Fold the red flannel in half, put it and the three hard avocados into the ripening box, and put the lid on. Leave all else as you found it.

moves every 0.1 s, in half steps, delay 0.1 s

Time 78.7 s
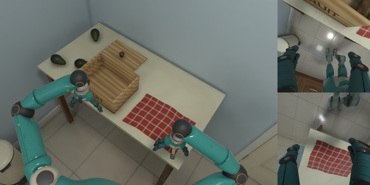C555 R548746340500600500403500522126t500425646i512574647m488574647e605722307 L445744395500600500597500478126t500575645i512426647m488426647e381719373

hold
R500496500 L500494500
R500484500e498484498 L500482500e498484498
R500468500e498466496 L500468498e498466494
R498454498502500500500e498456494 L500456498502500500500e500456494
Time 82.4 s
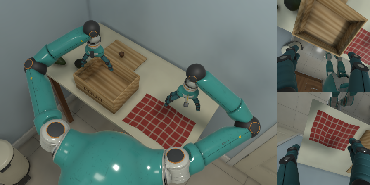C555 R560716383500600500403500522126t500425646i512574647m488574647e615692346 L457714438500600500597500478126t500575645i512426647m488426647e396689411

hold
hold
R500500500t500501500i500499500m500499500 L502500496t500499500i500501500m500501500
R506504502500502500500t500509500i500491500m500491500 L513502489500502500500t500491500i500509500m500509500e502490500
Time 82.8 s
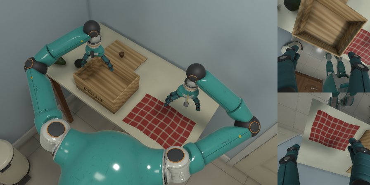C555 R560716384500600500403500522126t500426646i512573647m488573647e615692346 L458715438500600500597500478126t500574646i512427647m488427647e396689411

R512508507t500512500i500488500m500488500e505494486 L526502480t500488500i500512500m500512500e506480498
R515510509500504500500t500511500i500489500m500489500 L534502473500504500500t500489500i500511500m500511500e512476499
R517510509t500508499i500490499m500490499e508486479 L541500465500506500500t500492500i500511500m500511500e516472499
R517520509500504500500t500507500i500489500m500489500e508488477 L545510463500506500500t500493500i500511500m500511500e520472502
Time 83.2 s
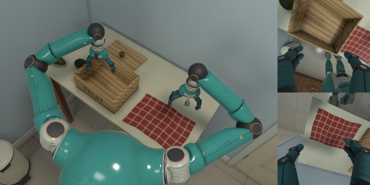C555 R563718386500600500403500524105t500438646i512560647m488560647e616690343 L464715432500600500597500475105t500562646i512440647m488440647e398684411

R519516511500506500500t500506500i500489500m500489500e508484477 L549508462500506500500t500494500i500511500m500511500e522466500
R521516512500506500500t500506500i500488500m500488500e506482476 L553506458500506498500t500494500i500511500m500511500e526468502
R523520512500506500500t500507500i500489500m500489500 L556512454498506500500t500494500i500511500m500511500
R523520514502508500500t500508500i500489500m500489500e505496482 L558512452500506500500t500493500i500511500m500511500
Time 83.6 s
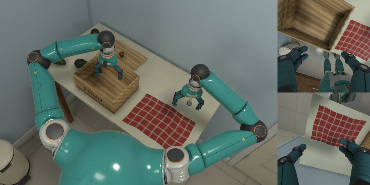C555 R568722388500600499404500529084t500446646i512546647m488546647e618688339 L476718423499600500595501470085t500555646i512453647m488453647e405679412

R523522516502508500500t500508500i500488500m500488500 L562512453500508498500t500492500i500511500m500511500
R523526514500506500500t500508500i500488500m500488500 L564518449498508498500t500491500i500512500m500512500
R523528512500506500500t500509500i500495500m500495500 L566522447500508500500t500491500i500505500m500505500
R523528512500508500500t500509500i500495500m500495500 L568522445500508500500t500491500i500505500m500505500
